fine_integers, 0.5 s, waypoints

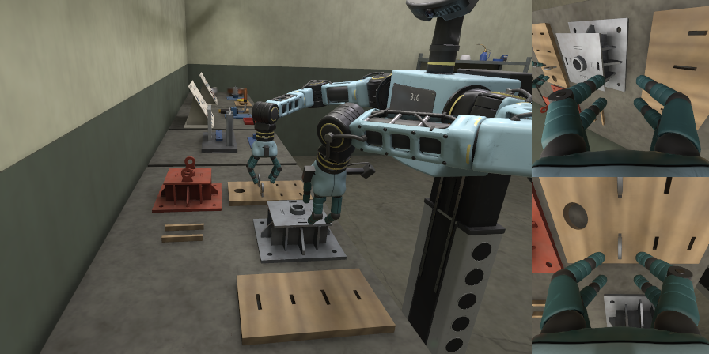R 448 -255 90, 0 0 -100, -100 -1 0, 40, tips 19 -28 131, 19 28 131, -19 28 131, -19 -28 131. L 391 171 180, -1 -44 -90, 1 90 -44, 40, tips 19 28 131, 19 -28 131, -19 -28 131, -19 28 132. Base. Camera 607 815 498, -14 -93 -35, -99 14 3
44783,-25539,8967,22317,-22102,-13,3978,1858,-2797,13135,1857,2801,13093,-1857,2772,13072,-1857,-2819,13139,39087,17119,17992,-200,-30581,7006,3980,1867,2816,13069,1857,-2784,13092,-1857,-2786,13089,-1857,2819,13155,0,0,0

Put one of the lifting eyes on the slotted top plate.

44783,-25539,4167,22308,-22113,-11,2203,1858,-1866,13066,1857,1862,13090,-1857,2023,13068,-1857,-1818,13114,39116,17089,18069,-200,-30580,7007,3950,1867,2819,13065,1857,-2755,13085,-1857,-2759,13082,-1857,2794,13153,7,2,-1
